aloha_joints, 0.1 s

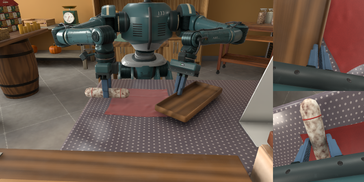R joints 83 38 -78 82 -96 97 -37, 536 -216 64, 0 -1 -100, -99 17 0, 39. L joints 83 32 -85 96 78 -73 19, 521 61 43, 24 -26 -94, -72 -69 1, 5. Torso joints 228. Base. Camera 1249 -162 386, -91 7 -41, 8 100 -1
[1.443, 0.553, -1.478, 1.677, 1.358, -1.266, 0.330, 0.05, 1.457, 0.667, -1.365, 1.439, -1.684, 1.694, -0.642, 0.35, 0.228, 0.000, 0.000, 0.000]

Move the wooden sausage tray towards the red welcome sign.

[1.437, 0.687, -1.473, 1.741, 1.362, -1.267, 0.321, 0.00, 1.446, 0.611, -1.371, 1.513, -1.685, 1.694, -0.515, 0.26, 0.227, 0.000, 0.000, 0.000]
